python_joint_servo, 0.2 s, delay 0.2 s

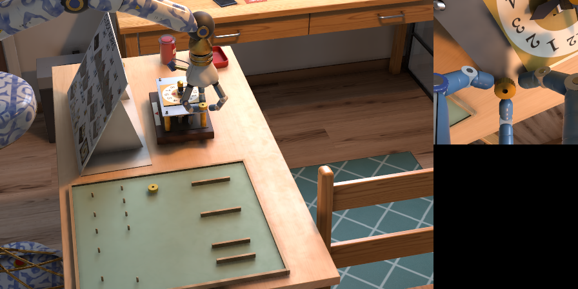R joints 6 63 9 56 -9 61 -23, 678 -25 87, 0 0 -100, 90 43 0, 33, tips 0 -24 132, 22 13 133, -21 12 132. Torso joints 582. Base. Camera 420 -1661 1183, 14 79 -59, 98 -19 -2
arm.servo_j([0.113, 1.103, 0.160, 0.978, -0.165, 1.066, -0.402])
arm.gripper.move(0.033)
arm.move_thumb(0.000, -0.024, 0.132)
arm.move_index(0.022, 0.013, 0.133)
arm.move_middle(-0.021, 0.012, 0.132)
torso.move(0.582)
base.move(0.000, 0.000, 0.000)

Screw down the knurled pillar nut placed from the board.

arm.servo_j([0.194, 1.122, 0.341, 0.978, -0.351, 1.091, -1.283])
arm.gripper.move(0.034)
arm.move_index(0.022, 0.013, 0.132)
arm.move_middle(-0.022, 0.013, 0.132)
